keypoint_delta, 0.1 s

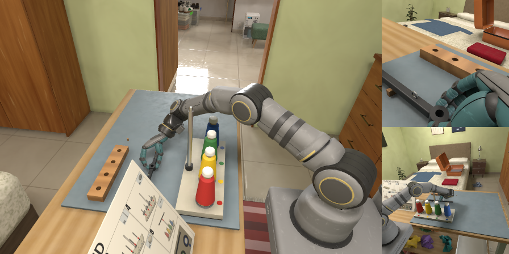R -116 627 624, 6 83 -56, -99 -1 -11, 17, tips 13 25 104, 18 55 105, 3 55 105. Base. Camera 662, 2 59 81, 100 -3 0

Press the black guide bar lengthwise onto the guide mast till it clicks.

R500481500485501498515501502t501512497i499494498m500496499 B500500500
